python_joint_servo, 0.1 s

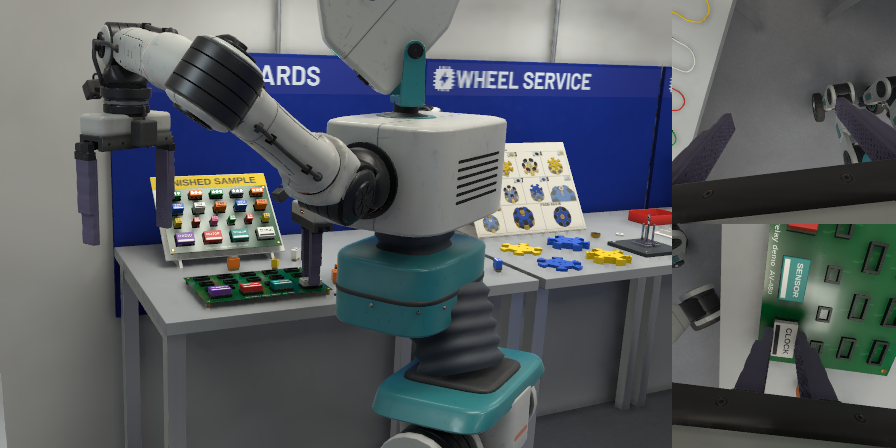R joints 99 51 -109 117 89 -76 8, 397 -213 36, 0 -1 -100, 85 -53 0, 27. L joints 13 118 7 117 124 -95 27, 309 391 270, 0 0 -100, 0 -100 0, 128. Torso joints 298. Base. Camera -524 1145 529, 52 -82 -22, -84 -54 3
right.servo_j([1.719, 0.882, -1.910, 2.047, 1.550, -1.335, 0.141])
right.gripper.move(0.027)
left.servo_j([0.227, 2.062, 0.127, 2.047, 2.168, -1.654, 0.478])
left.gripper.move(0.128)
torso.move(0.298)
base.move(0.000, 0.000, 0.000)

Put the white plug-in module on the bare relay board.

right.servo_j([1.723, 0.880, -1.906, 2.046, 1.556, -1.340, 0.150])
right.gripper.move(0.042)
left.servo_j([0.230, 2.059, 0.123, 2.049, 2.165, -1.654, 0.479])
